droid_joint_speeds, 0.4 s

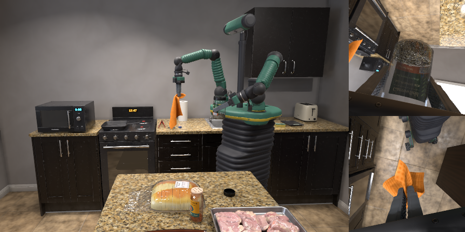R joints 2 7 -10 99 1 74 -12, 434 -280 1321, 0 1 -100, 0 100 1, 6. L joints 79 31 46 110 49 59 -120, 504 277 1294, 54 -69 -48, 79 61 0, 74. Torso joints 830. Base. Camera 1460 1416 1544, -49 -85 -20, -86 50 -1

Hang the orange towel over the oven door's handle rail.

[0.06, 0.07, -0.03, -0.06, 0.04, 0.00, -0.10, 0.94, -0.04, -0.04, 0.03, 0.04, 0.03, -0.07, 0.02, 0.50, 0.000, 0.037, -0.010, -0.116]
